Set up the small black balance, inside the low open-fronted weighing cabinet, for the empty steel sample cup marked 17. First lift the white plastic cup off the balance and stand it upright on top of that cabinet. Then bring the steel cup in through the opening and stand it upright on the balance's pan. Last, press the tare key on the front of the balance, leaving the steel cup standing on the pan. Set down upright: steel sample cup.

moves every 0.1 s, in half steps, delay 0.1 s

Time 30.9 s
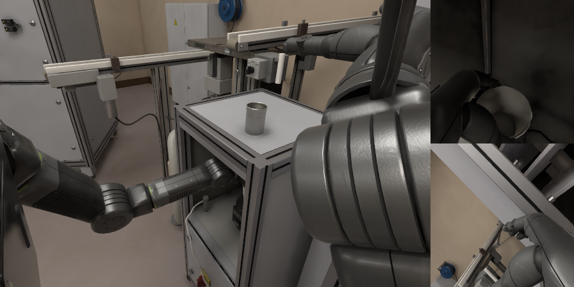C529 R538506327482493598595472515096t515488623i521606624m504606625r487607622l472604602e547586248 L539644419563577497495500400079t515501625i521406626m504409626r488411622l473409609e437609357

hold
hold
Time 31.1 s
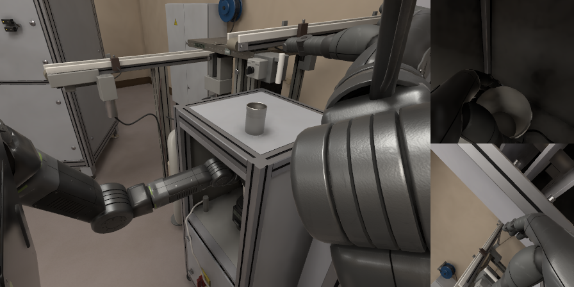C529 R538506327482493598595472515096t515488623i521606624m504606625r487607622l472604602e547586248 L539643419563577497495500400079t515501625i521406626m504409626r488411622l473409609e437609357

L480492478500506500500
L461488453500512500500
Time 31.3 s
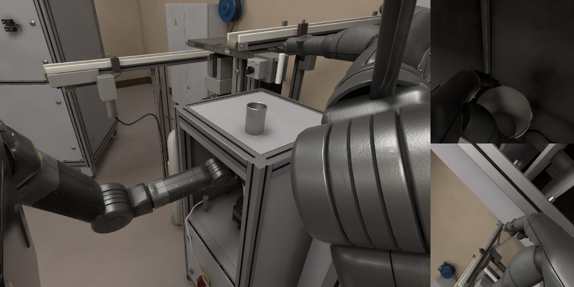C529 R538506327482493598595472515096t515488623i521606624m504606625r487607622l472604602e547586248 L539643418563577497495500400079t515501625i521406626m504409626r488411622l473409609e436609357

L441490431500518500500
L434492422500520500500e407524488
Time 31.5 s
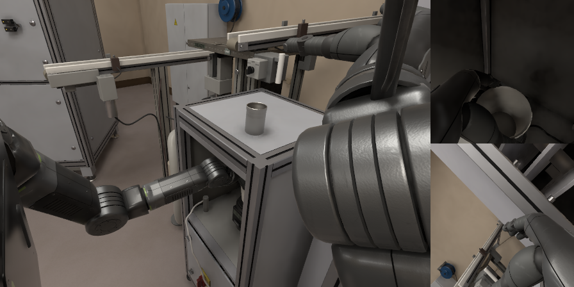C529 R538506327482493598595472515096t515488623i521606624m504606625r487607622l472604602e547586248 L534642413563577493490500401079t515501625i521406626m504409626r488411622l473409609e428612355

L429498414500524500500e396518491
L425504411500528500500e392508494
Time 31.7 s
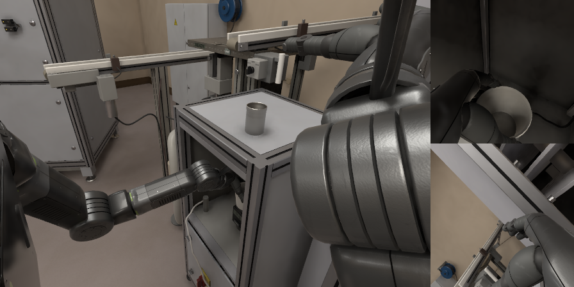C529 R538506327482493598595472515096t515488623i521606624m504606625r487607622l472604602e547586248 L529641407563577490485500401079t515501625i521406626m504409626r488411622l473409609e423614355

L421508411500532500500e388496498
L421502415500534500500e386484508
